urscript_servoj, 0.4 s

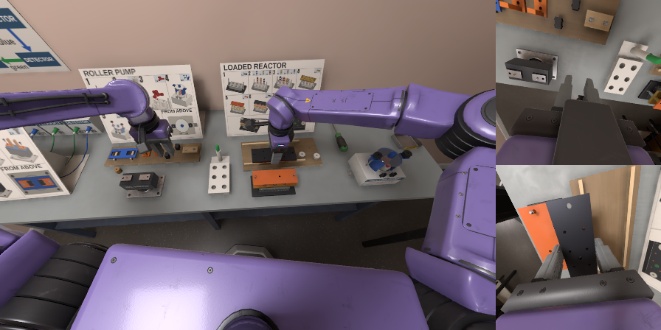R joints 114 24 63 100 85 84 -56, 478 -56 124, 0 0 -100, 99 16 0, 58. L joints 159 55 17 121 -42 -80 69, 425 308 161, 0 0 -100, 15 -99 0, 25. Torso joints 780. Base. Head 5 59. Camera 118 6 620, 52 5 -85, 9 -100 0
servoj([1.9817, 0.4194, 1.1022, 1.7381, 1.4873, 1.4694, -0.9851]) # right
rq_move(98) # right
servoj([2.7688, 0.9518, 0.2943, 2.1073, -0.7272, -1.3915, 1.2036]) # left
rq_move(187) # left
set_torso([0.780])
set_base([0.000, 0.000, 0.0000])
set_head([0.0878, 1.0229])

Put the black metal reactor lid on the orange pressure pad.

servoj([2.0040, 0.4622, 1.1046, 1.8424, 1.4721, 1.4583, -0.9199]) # right
rq_move(114) # right
servoj([2.7721, 0.9529, 0.2929, 2.1103, -0.7280, -1.3917, 1.2053]) # left
set_base([0.000, 0.000, -0.0001])
